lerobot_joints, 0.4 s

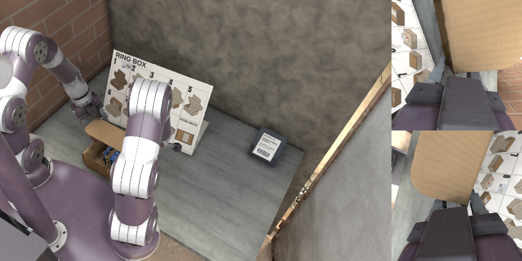R joints -20 16 23 127 -76 -22 -27, 355 1 1024, 18 44 -88, 78 48 40, 55. L joints 15 3 46 106 37 34 -159, 356 192 1014, 4 -34 -94, -93 32 -15, 53. Torso joints 798. Base. Camera -202 -430 2056, 56 24 -79, 49 -87 9
{"right_j1.pos": -19.6, "right_j2.pos": 15.9, "right_j3.pos": 23.5, "right_j4.pos": 126.5, "right_j5.pos": -75.8, "right_j6.pos": -21.7, "right_j7.pos": -27.3, "right_grip.pos": 58, "left_j1.pos": 15.3, "left_j2.pos": 3.3, "left_j3.pos": 46.3, "left_j4.pos": 105.7, "left_j5.pos": 37.5, "left_j6.pos": 33.8, "left_j7.pos": -158.8, "left_grip.pos": 57, "t1.pos": 798.3, "forward.pos": 0.0, "left.pos": 0.0, "turn_left.pos": 0.0}

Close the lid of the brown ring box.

{"right_j1.pos": -20.7, "right_j2.pos": 10.3, "right_j3.pos": 33.7, "right_j4.pos": 124.0, "right_j5.pos": -63.3, "right_j6.pos": -22.2, "right_j7.pos": -40.2, "right_grip.pos": 57, "left_j1.pos": 15.9, "left_j2.pos": 2.5, "left_j3.pos": 48.9, "left_j4.pos": 106.0, "left_j5.pos": 40.4, "left_j6.pos": 32.1, "left_j7.pos": -162.8, "left_grip.pos": 57, "t1.pos": 798.2, "forward.pos": 0.0, "left.pos": 0.0, "turn_left.pos": 0.0}
